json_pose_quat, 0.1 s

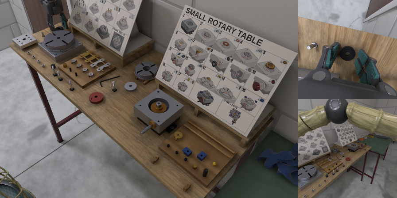R 852 264 880, 0 0 -100, 99 -16 0, 58. Base. Camera 181 -946 1650, 53 45 -71, 65 -76 0
{"arm": {"position": [0.852, 0.264, 0.880], "rotation": [0.000, -0.763, -0.647, 0.000], "gripper": 0.058}, "base": [0.000, 0.000, 0.000]}

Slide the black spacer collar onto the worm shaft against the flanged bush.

{"arm": {"gripper": 0.030}}
